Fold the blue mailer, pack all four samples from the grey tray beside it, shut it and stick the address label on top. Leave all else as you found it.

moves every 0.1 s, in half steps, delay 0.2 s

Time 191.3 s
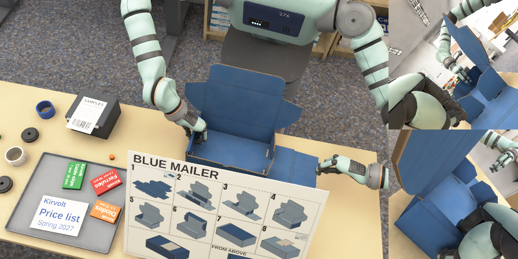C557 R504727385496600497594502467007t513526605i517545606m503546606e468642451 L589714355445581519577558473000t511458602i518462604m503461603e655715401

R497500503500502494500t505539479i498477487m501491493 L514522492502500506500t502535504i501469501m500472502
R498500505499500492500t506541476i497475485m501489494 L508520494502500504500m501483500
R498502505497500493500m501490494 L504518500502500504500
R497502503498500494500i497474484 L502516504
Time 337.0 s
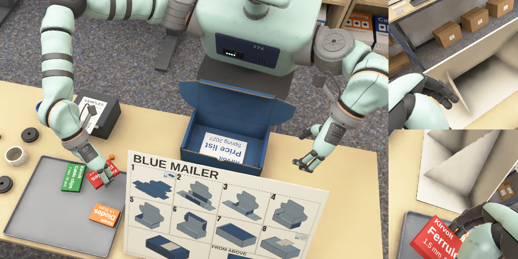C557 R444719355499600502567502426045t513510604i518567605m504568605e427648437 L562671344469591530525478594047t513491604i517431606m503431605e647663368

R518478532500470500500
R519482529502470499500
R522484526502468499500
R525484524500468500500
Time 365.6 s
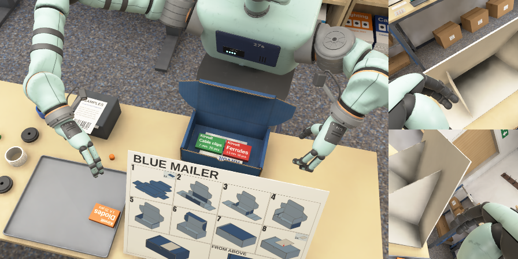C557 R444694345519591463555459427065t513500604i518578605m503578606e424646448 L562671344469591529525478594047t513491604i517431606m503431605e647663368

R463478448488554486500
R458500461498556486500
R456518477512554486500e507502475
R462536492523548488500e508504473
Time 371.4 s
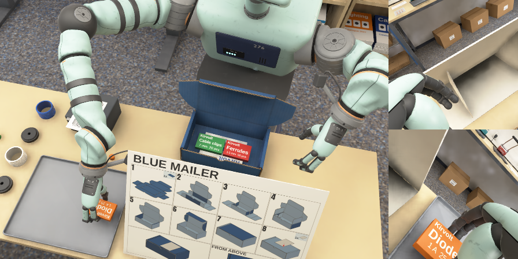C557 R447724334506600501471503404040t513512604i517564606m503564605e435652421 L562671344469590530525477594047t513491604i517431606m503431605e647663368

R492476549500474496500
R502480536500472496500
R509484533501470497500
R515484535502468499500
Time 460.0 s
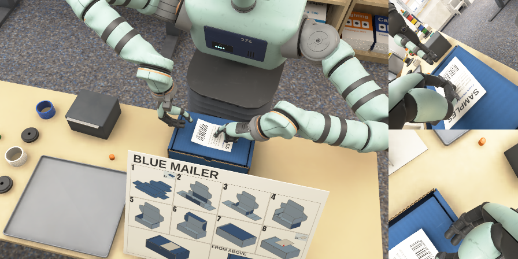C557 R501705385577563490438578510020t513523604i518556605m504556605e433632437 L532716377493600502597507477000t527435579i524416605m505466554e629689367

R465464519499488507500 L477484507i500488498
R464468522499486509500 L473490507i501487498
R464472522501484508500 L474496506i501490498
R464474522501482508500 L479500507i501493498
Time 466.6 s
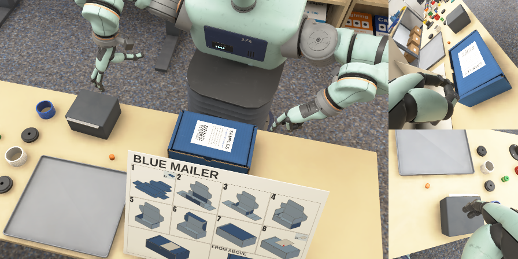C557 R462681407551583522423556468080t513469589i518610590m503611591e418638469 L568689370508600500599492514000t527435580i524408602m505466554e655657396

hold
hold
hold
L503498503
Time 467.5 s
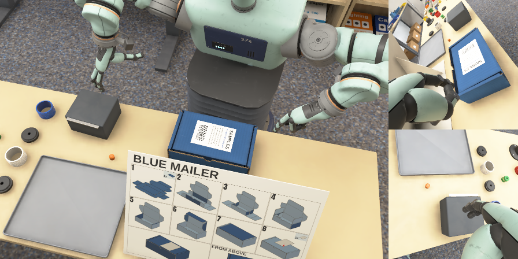C557 R462682407551583522423556468080t513469589i518610590m503611591e418638469 L569690370508600501599492515000t527435580i524408602m505466554e656656398

Lt495537525i496502501m499491534
Lt491556523i495504502m499465547
Lt489560511i495503502m499446537
Lt490538502i497502501m499454517
Lt493522496i499501500
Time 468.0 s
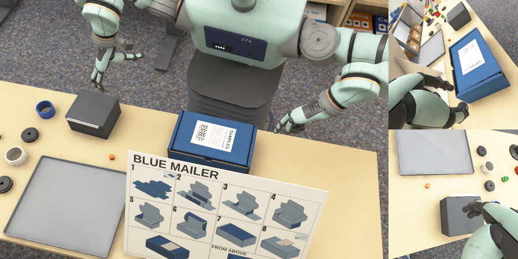C557 R462682407551583522423556468080t513469589i518610590m503611591e418638469 L569690370508600501599492515020t523467603i520409603m504458589e656656398

Lt496511497m500490499
hold
hold
Lt500501500
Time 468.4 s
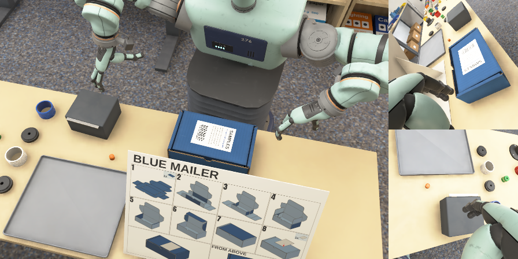C557 R462682407551583522423556468080t513469589i518610590m503611591e418638469 L569690370508600501599492515081t513507604i518413605m503412606e655656398

hold
hold
hold
hold
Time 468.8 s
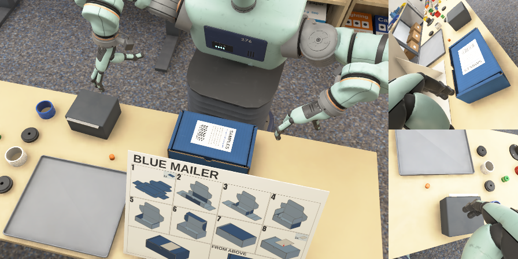C557 R462682407551583522423556468080t513469589i518610590m503611591e418638469 L569690370508600501599492515081t512511603i518414605m503410605e655656398

hold
hold
hold
hold
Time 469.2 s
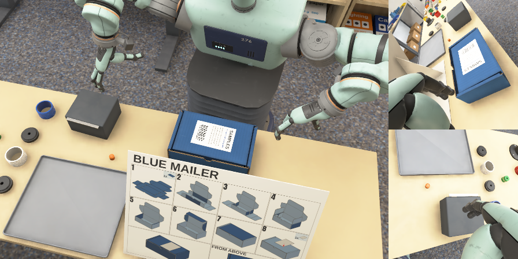C557 R462682407551583522423556468080t513469589i518610590m503611591e418638469 L569690370508600501599492515081t512511603i518414605m503410605e655656398

done
